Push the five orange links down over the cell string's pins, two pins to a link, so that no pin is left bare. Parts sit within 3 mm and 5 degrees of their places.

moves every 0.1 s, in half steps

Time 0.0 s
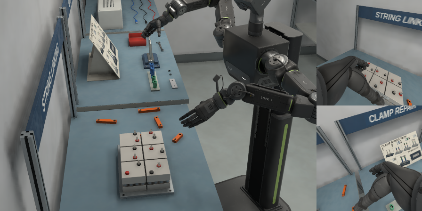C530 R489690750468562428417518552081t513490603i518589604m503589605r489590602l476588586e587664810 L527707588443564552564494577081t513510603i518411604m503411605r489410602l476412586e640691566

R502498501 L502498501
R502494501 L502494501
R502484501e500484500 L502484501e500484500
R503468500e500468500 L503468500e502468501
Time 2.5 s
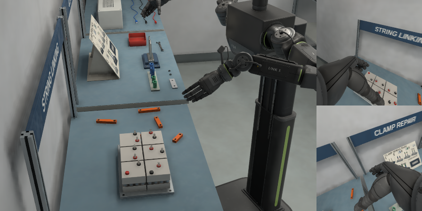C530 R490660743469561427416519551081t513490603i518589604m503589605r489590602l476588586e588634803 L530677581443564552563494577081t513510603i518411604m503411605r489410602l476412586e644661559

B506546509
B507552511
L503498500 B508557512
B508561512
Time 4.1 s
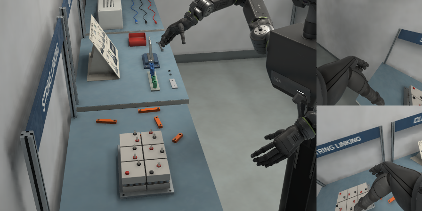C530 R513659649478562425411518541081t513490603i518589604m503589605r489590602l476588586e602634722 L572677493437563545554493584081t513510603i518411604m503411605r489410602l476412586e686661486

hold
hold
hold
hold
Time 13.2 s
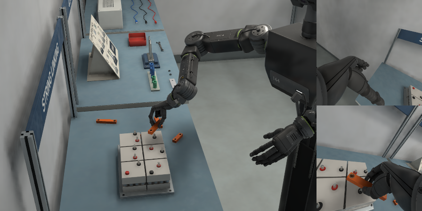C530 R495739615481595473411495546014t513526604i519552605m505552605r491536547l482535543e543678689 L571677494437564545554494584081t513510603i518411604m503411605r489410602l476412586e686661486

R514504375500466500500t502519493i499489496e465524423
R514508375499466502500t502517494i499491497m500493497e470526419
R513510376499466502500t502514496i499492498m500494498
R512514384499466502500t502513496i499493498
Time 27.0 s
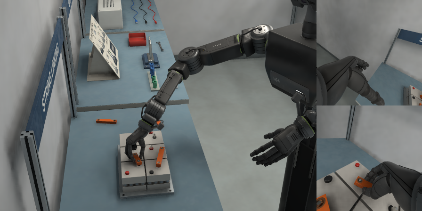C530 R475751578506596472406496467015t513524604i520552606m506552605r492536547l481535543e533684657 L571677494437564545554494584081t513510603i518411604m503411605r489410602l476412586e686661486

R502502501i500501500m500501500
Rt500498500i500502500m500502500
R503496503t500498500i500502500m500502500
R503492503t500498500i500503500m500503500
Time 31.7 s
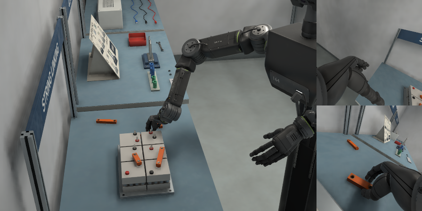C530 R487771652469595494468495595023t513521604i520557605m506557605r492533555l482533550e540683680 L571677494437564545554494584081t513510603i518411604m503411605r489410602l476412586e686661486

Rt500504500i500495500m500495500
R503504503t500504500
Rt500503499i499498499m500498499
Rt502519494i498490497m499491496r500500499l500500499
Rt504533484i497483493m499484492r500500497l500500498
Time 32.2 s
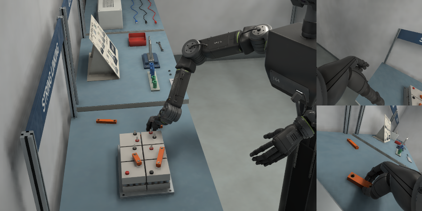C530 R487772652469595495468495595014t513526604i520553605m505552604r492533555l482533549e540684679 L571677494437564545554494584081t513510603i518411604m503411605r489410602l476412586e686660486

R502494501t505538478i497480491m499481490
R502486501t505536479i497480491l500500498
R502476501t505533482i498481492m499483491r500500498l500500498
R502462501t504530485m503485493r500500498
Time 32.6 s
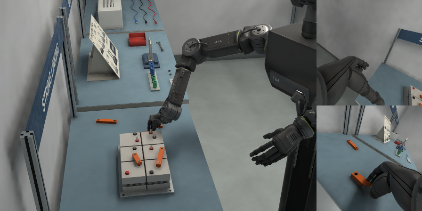C530 R487770652469595495468495595011t516527603i514554605m500549603r492533552l482533546e540683680 L571677494437564545554494584081t513510603i518411604m503411605r489410602l476412586e686661486

R503454500t500527487i504482494m504489495r500500498l501501498
R501462498t497524490i503484495m503492497r500500498
R502480501t495519493i501488496m500493497r500500498l500501498
Rt496514495i498492497m501494497r500501498
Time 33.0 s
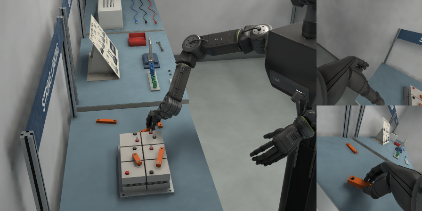C530 R487765652469595494468495595011t510527604i520549604m505554606r492533549l482534544e540680683 L571677494437564545554494584081t513510603i518411604m503411605r489410602l476412586e686660486

Rt499508497i499499499m501494497l500500498
Rt501505499i500501501m500494498r500501499l500501499
R502494501t502502500i500502501m499495498
R502470501500494503500t502507498i500499500m499491496r499501500e498482509
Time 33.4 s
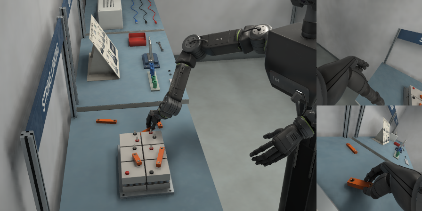C530 R487764652469595494468495595014t511526604i520550605m505554606r492535548l482535543e540680683 L571677494437564545554494584081t513510603i518411604m503411605r489410602l476412586e686661486

R501442498501486506500t501510497i499496498r499501499e501460524
R499420494501474508500t500509497m500493497e507450536
R499412489501464508500t500512497i499495499m500491497r500501499
R497412482500458510500t501515495i499494498m500490496
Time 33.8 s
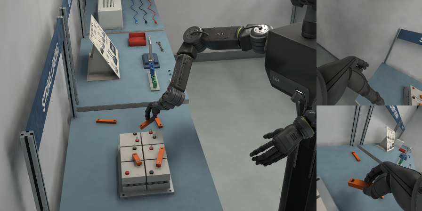C530 R487751650466593490454493588012t511526604i519549604m505553605r491536547l482535543e541673689 L571677494437564545554494584081t513510603i518411604m503411605r489410602l476412586e686660486

R495414475498456512500t502517494i499494498m500489496
R489420463498454512500t501514495i499495498m499491496
R485430452497454513500t501511497i499497499m499492497
R481442438497454513500t501509497m499493497
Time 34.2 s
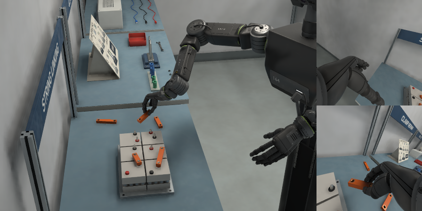C530 R484738643464591479432490573012t512527604i519549605m505553605r491536547l482535543e545667696 L571677494437564545554494584081t513510603i518411604m503411605r489410602l476412586e686661486

R479456431496456512500t501507498i500498499m500494498
R476472424494456511500t500506498m500495498
R475488420494456511500t500506499i500499500m500494498
R474504417491456511500t500508498i500498499m500493497e480508471
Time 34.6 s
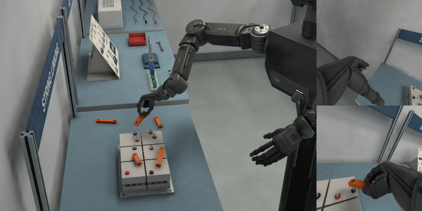C530 R480733629465588467416487553012t512526604i519548604m505553605r491536547l482535543e544667694 L571677494437564545554494584081t513510603i518411604m503411605r489410602l476412586e686661486

R474516417491454511500t500509498e476506465
R476526421491454511500i500499500e478512464
R477534427491456508500t500507498m500494498
R481542438492466507500t499506498
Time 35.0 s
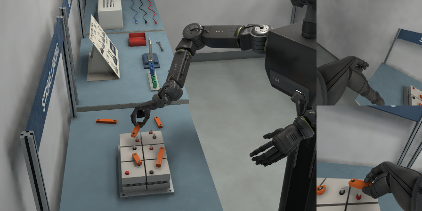C530 R476738615471584454406484529011t512527604i519547604m505553605r491536547l482535543e540669688 L571677494437564545554494584081t513510603i518411604m503411605r489410602l476412586e686661486

R486546450495478503500t499504499i500502500m500495498l500499500
R493534471t499502500i500502501m500496499r500500501l500499501
R499518486499496502500t499502500i500503501r500499503l501499502
Rt500502500l501499503
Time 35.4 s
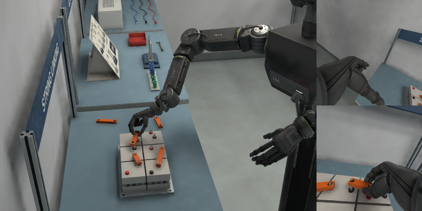C530 R474743609474583451404483523014t512525605i519549605m506553606r492535549l482534544e538673683 L571677494437564545554494584081t513510603i518411604m503411605r489410602l476412586e686661486

Rr500499503
Rm500497499r500499503l500499502
R502500501498498499500t500502499m500498499l500499502
R500498503498494499500r500500502
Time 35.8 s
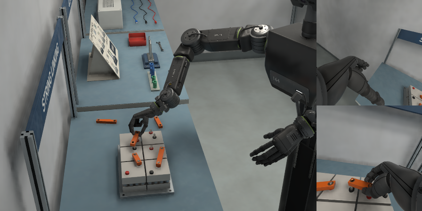C530 R474743609474583450404483522015t512524605i519550605m506553606r492534552l482533547e538673683 L571677494437564545554494584081t513510603i518411604m503411605r489410602l476412586e686661486

R500498503500488497500i501501500l500500501
R499498502500484497500r500500501l500500501
R499498502498482496500t501504499
R500500500500486497500t501507499i499498500m499496499
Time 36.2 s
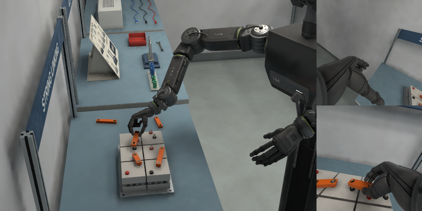C530 R474743609480583448402485513015t513524604i520551605m506553605r492534553l482533548e539672684 L571677494437564545554494584081t513510603i518411604m503411605r489410602l476412586e686661486

R502500501t501509498i499497499m499495498r500500498l501501498
R502504501i499497499
R502506501501500498500t500505499i500499500m500495498r500500498
R503508503t499503499i500501500m500496498r500500498l500500498
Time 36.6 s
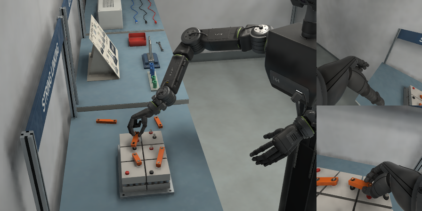C530 R474744609482584448402486511012t513526604i519548604m505553606r492534551l482534546e539672684 L571677494437564545554494584081t513510603i518411604m503411605r489410602l476412586e686661486

R503508503503500500500t499502499r500501499l500500499
R502506504i500502501m500497499
Rt499502500r500500501l500500501
Rt499506499i500499500m500495498
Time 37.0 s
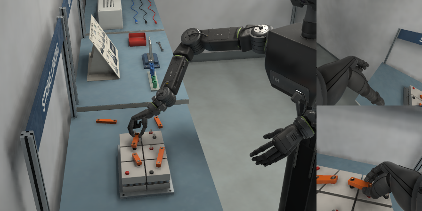C530 R474746609482584449402486511014t513525605i519550605m505553606r492535551l482534546e538673684 L571677494437564545554494584081t513510603i518411604m503411605r489410602l476412586e686661486

R502500501r500500499
Rl500500499
Rt500504499m500496499r500500499
R502502501500498503500t500503499i501500500r500500501l501500500
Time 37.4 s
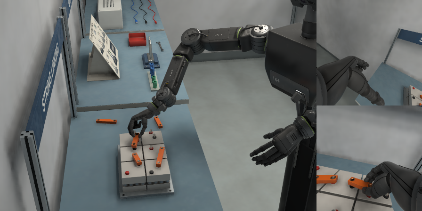C530 R474746609482584449402486511013t512525605i519549605m505553606r492535550l482534545e538673684 L571677494437564545554494584081t513510603i518411604m503411605r489410602l476412586e686661486

R503506503502496507500i500501500m500497499r500500502l501500502
R502510504t499502500
R502512504501498506500r500500502
R502516504l500500501
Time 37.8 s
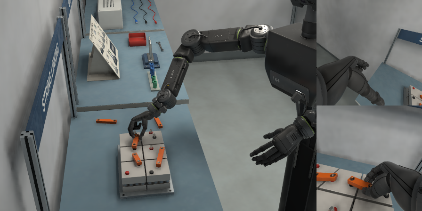C530 R474748610480584449402482509014t512524605i519550605m505552606r492535553l482534547e539674684 L571677494437564545554494584081t513510603i518411604m503411605r489410602l476412586e686661486

R503516503t500503499
R502514501r500499501
R502512501m500498499l500499501
R502508501
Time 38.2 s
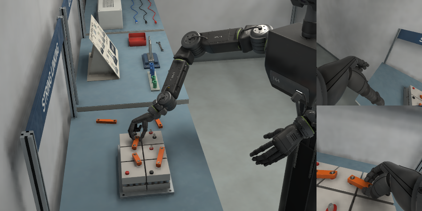C530 R474750610480584449402482509014t513524605i519550605m505552606r492534554l482533548e539676683 L571677494437564545554494584081t513510603i518411604m503411605r489410602l476412586e686661486

hold
Rt499504499m500497499
Rt500505499i500498500m500496499l500501499
R502506501t500506499m500495499r500501498
Rr500500498l500501498
Rt499505499r500500498
Rt499503499i500499500m500497499r500500499
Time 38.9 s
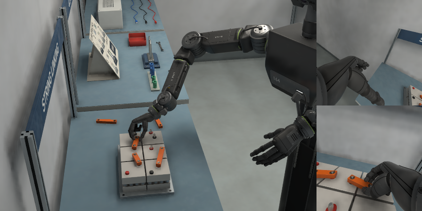C530 R474750610479584449402481509014t513525605i520550605m506552606r492534551l482534547e539676683 L571677494437564545554494584081t513510603i518411604m503411605r489410602l476412586e686661486

Rt500501500m500499500r500501500l500500501
R502504501t500499500i500501500m500501500r500500501
R502502501t500499500i500502500
Rt500498500i500503500m500502500
R502498501t500498500i500504500m500503500
R502492501t500495500i500509501m500507500r500500501
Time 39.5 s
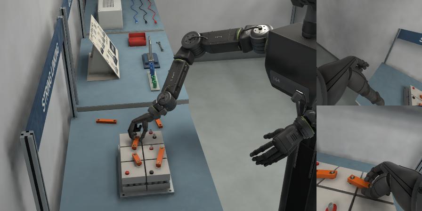C530 R474750610480584449402482509018t513522605i520551604m506555606r492534552l482534548e539676683 L571677494437564545554494584081t513510603i518411604m503411605r489410602l476412586e686661486

R502476501i500511501m500506499r500500502l500500501
R503458505t500500499i500504500m499501499e498470512
R508440519506498502500t500496500i500505500m499504500r500500502l501499502
R517430539515496507500m500504500
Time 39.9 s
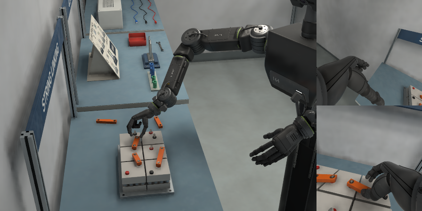C530 R474744611480584450402481509028t513519604i520560605m505560605r492534555l482533549e539672685 L571677494437564545554494584081t513510603i518411604m503411605r489410602l476412586e686661486

R529444570526494513500m500504500
R539468598535492518500
R544496618540492517500
R546514625543492514500
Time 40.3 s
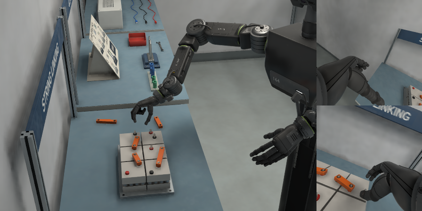C530 R479737626473590465404472500035t513516605i520563605m505564605r492534555l483533550e546666697 L571677494437564545554494584081t513510603i518411604m503411605r489410602l476412586e686661486

R546530625544492510500
R545540622543494504500
R542546619544494497500
R542552616543494491500
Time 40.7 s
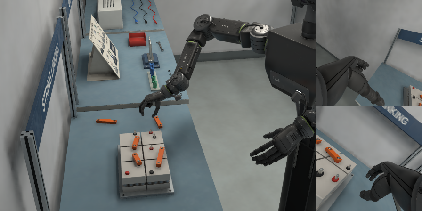C530 R487744648471595488406469489035t513516605i520563605m505564605r492534555l483533550e555665707 L571677494437564545554494584081t513510603i518411604m503411605r489410602l476412586e686661486

R539556611545494485500
R538558603545494483500
R532562593545492480500
R530566584540492479500
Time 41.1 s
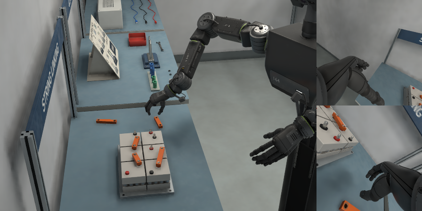C530 R493754667479597513404483478035t513516605i520563605m505564605r492534555l483533550e559664710 L571677494437564545554494584081t513510603i518411604m503411605r489410602l476412586e686661486

R524566566532494482500
R518560548523496488500
R511540527
hold
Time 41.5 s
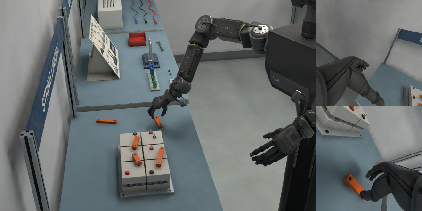C530 R496765677487595527404495473035t513516605i520563605m505564605r492534555l483533550e557666708 L571677494437564545554494584081t513510603i518411604m503411605r489410602l476412586e686661486

hold
hold
hold
R501512498
R501526498t500501500i500499500m500498500
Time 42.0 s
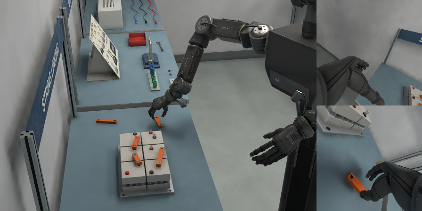C530 R497766678487595528404495473035t513516605i520563605m505564605r492534555l483533550e556667708 L571677494437564545554494584081t513510603i518411604m503411605r489410602l476412586e686661486

R501534498
R504532498t500505500i500497500m500497500e479516478
R503524500t500506500i500495500m500495500e483508483
R503516500502500501500t500506500i500495500m500495500
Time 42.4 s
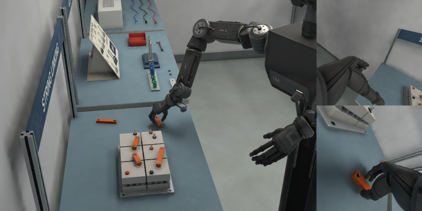C530 R497771677487595528404495473028t513520605i520560605m505560605r492534555l483533550e553669704 L571677494437564545554494584081t513510603i518411604m503411605r489410602l476412586e686661486

Rt500505500i500495500m500494500
R503504500t499505500i500495500m500494500
Rt500505499i500497500m500497499
Rt502519493i499491497m500491496r500500498l500500499
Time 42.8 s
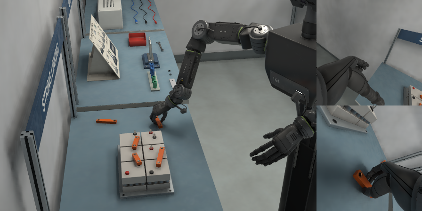C530 R497773677487595528404495473017t513525605i520554605m505554606r492534555l483533550e552670704 L571677494437564545554494584081t513510603i518411604m503411605r489410602l476412586e686661486

R502498501t504531485i498485494m499485492l500500498
R502494501r500500497
R502484501t503527487m499485493l501500498
R503474500t503526488r500500498l501500498
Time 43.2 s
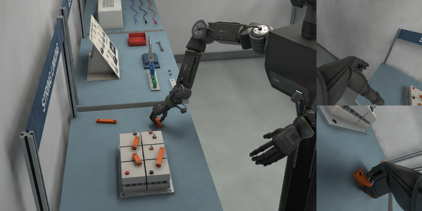C530 R497772677487595529404495473013t513528604i520553605m505553605r492534553l483533548e553669704 L571677494437564545554494584081t513510603i518411604m503411605r489410602l476412586e686661486

R503462500t502524489i497487495m500487494r500500498
R502454501t502520492i498489497m500489496r500500498l500500498
R502464501t501517493i498491497m500491496r499500498l500500498
R503480500t501515495m499491497r499500498
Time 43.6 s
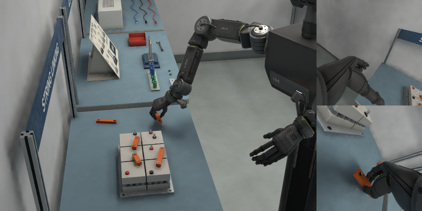C530 R497765677487595529404495473014t513527604i520554605m506554605r492534550l483533545e556666708 L571677494437564545554494584081t513510603i518411604m503411605r489410602l476412586e686661486

Rt501513496i499493498m499493498r500500498l500501498
Rt501513496m499493497r500501498
hold
R501496498500498500500t501513496l500501499
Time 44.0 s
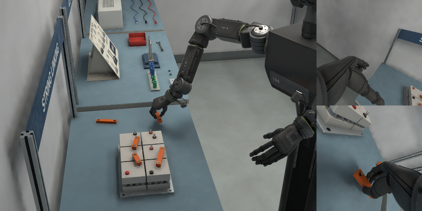C530 R497765677487595529404495473014t513526604i520553605m505553605r492534548l482534544e557666708 L571677494437564545554494584081t513510603i518411604m503411605r489410602l476412586e686661486

R498476490500492500500t501515495i499492498m500493497r500501499
R495456478500484500500t501518494i499491497m500492497
R491446467500472500500r500501499l500501500
R489448460500462500500r499501500
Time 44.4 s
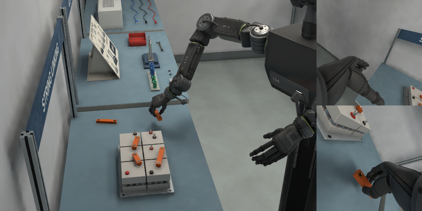C530 R496759674485595527406495465014t513526604i520553605m505553605r492535547l482535543e559664710 L571677494437564545554494584081t513510603i518411604m503411605r489410602l476412586e686661486

R488454454500454500500t501517494i499492497
R486460450500452500500
R485462449499452502500t501515495i499493498
R485464449497452500500
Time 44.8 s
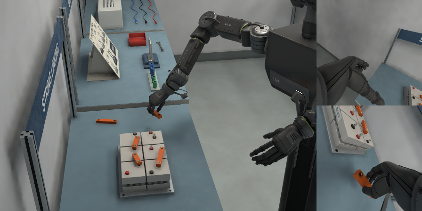C530 R493752665478595523420495441014t513526604i520553605m505553605r491536547l482535543e561663711 L571677494437564545554494584081t513510603i518411604m503411605r489410602l476412586e686661486

R486468447498452499500t501517494i499492498
R484470446500452500500
R483470445500454500500
R483472445499454502500t501515495i498493498
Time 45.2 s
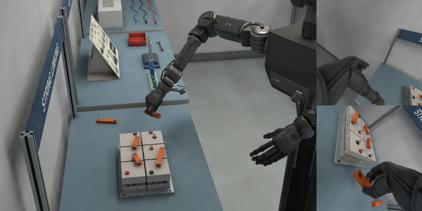C530 R490747656473595515439496421014t512526604i520553605m505553605r491536547l482535543e559663710 L571677494437564545554494584081t513510603i518411604m503411605r489410602l476412586e686661486

R483472442499452502500t501514496m499493498
R483474445499452502500t501513496i499494498e463492473
R483476442500452500500
R483478442500452500500t501512496m500494497
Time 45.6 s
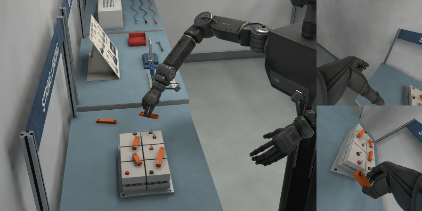C530 R486743646470595507464496407014t512526604i520553605m505553605r491536547l482535543e554662706 L571677494437564545554494584081t513510603i518411604m503411605r489410602l476412586e686661486

R482482439500452500500t501511497i499495499m500495498
R482484439499452502500t501510497
R484488438499452502500t501511497i499495498
R484496438497454500500
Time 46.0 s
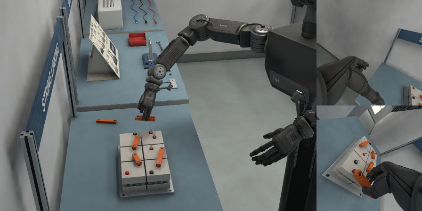C530 R483740635469595499492496400015t513526604i520553605m505553605r491536547l482535543e547663699 L571677494437564545554494584081t513510603i518411604m503411605r489410602l476412586e686661486

R484510443497462500500t501510497
R487522453499472502500t501512496i500494498m500494497
R494522469t501516495i499493498m500493497
Rt502518494i499492498m500492497
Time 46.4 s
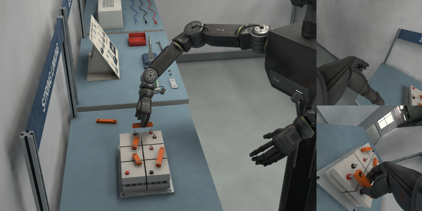C530 R480743626470595492511495401014t513526604i520553605m505553605r491536547l482535543e541668691 L571677494437564545554494584081t513510603i518411604m503411605r489410602l476412586e686661486

Rt502520493i499490497m500491496
R503498503500500500500i499490497
Rt501517494i499491497
R502498501t501516495i498492498m499492497
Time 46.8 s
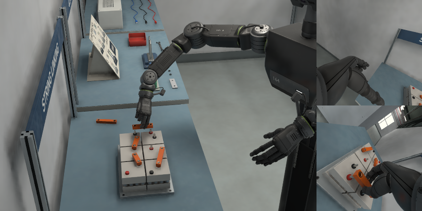C530 R480744626470595492511495401014t513526604i520553605m506553605r491536547l482535543e541668690 L571677494437564545554494584081t513510603i518411604m503411605r489410602l476412586e686661486

Rt501513496i498494498m499493498
R502506501502500501500t501512496i499494498m499494498
R502514501t501511497
R503518503502500501500t501510497i500495498m500495498
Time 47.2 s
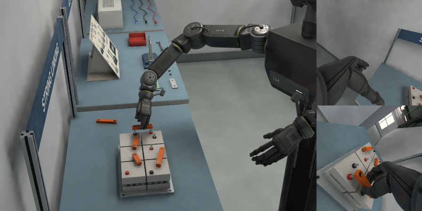C530 R480745626470595492512496401014t513526604i520553605m505553605r491536547l482535543e541668690 L571677494437564545554494584081t513510603i518411604m503411605r489410602l476412586e686661486

R502516501
R503516500
R503518500t501512496i499494498m500494497
R503522500t501515495i499493498m500493497
